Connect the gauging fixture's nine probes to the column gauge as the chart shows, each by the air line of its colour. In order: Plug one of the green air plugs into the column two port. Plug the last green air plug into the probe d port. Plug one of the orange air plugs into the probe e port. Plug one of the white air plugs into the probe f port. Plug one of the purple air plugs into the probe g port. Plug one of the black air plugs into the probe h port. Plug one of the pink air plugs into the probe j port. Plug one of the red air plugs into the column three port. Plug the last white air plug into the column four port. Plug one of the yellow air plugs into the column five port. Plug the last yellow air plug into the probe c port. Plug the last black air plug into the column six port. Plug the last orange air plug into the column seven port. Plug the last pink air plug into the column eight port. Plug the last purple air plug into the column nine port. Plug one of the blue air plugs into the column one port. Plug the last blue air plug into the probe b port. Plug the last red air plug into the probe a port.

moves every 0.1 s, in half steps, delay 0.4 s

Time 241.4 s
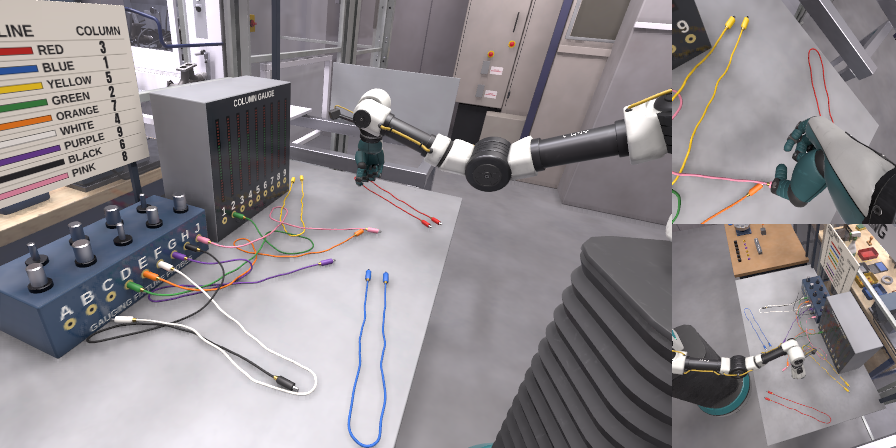C529 R526602486491587451517549585011t517529607i518565608m506544574r490541566l479539560e594564445

R536500508485464505500
R535502510484462507500
R537502511485462509500
R537504509485462509500
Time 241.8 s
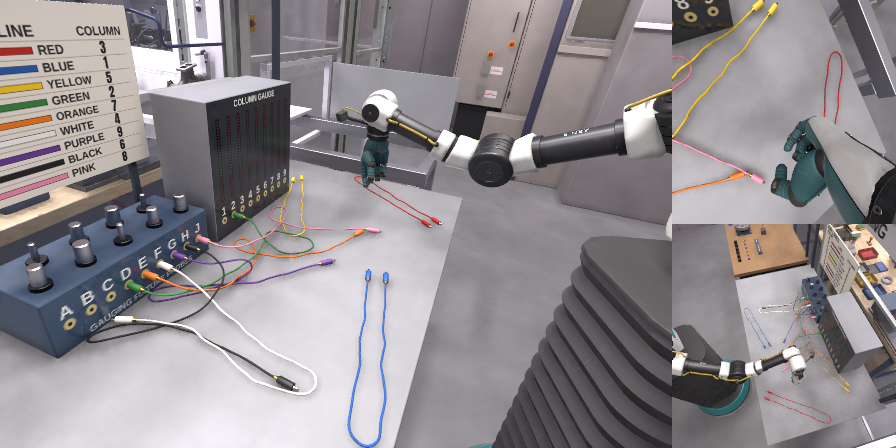C529 R533602488504580441495559580011t517529607i518565608m506544574r490541566l479539560e598564451

R537502509487462510500
R537502509487464510500
R539502510488464513500
R540502508488464513500
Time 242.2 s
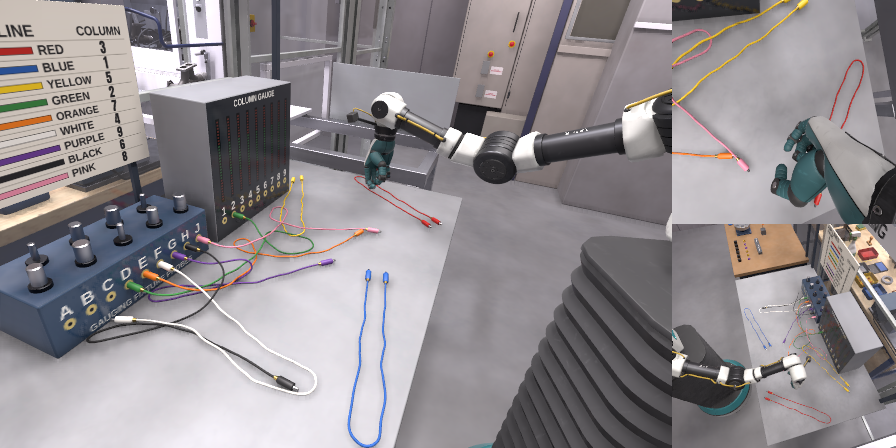C529 R540603490517575435473566570011t517529607i518565608m506544574r490541566l479539560e604564456

R540502508490464513500
R537502509490464513500
R537502509491464516500
R538504507491464518500
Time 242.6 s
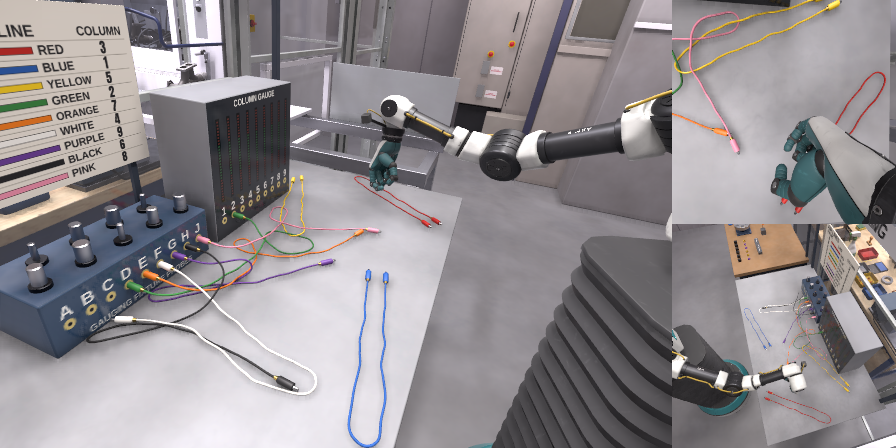C529 R547605492529570435452569554011t517529607i518565608m506544574r490541566l479539560e609564461

R538504507491464518500
R536504506491464518500
R536504506492466518500
R536504506493466521500
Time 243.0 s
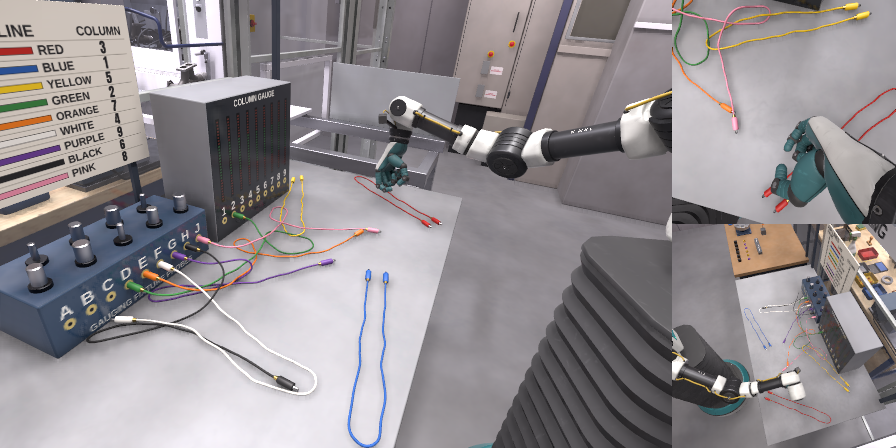C529 R555606495538569439435567535011t517529607i518565608m506544574r490541566l479539560e615563466

R536502506493466521500
R534504506493466521500
R533504505493468523500
R533504505492468525500
